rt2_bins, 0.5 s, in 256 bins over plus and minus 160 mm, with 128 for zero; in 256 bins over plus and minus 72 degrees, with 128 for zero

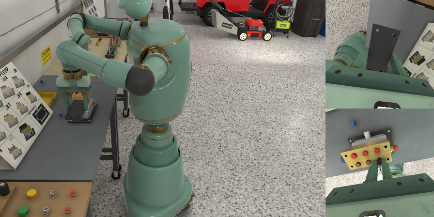R 369 -13 1003, 0 0 -100, -21 -98 0, 13. L 398 320 1053, 0 0 -100, 98 -21 0, 58. Base. Camera 331 1276 1567, -24 -84 -49, -97 25 4

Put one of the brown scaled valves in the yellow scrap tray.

0 129 128 138 128 128 128 255 128 128 128 128 128 128 179 128 128 128
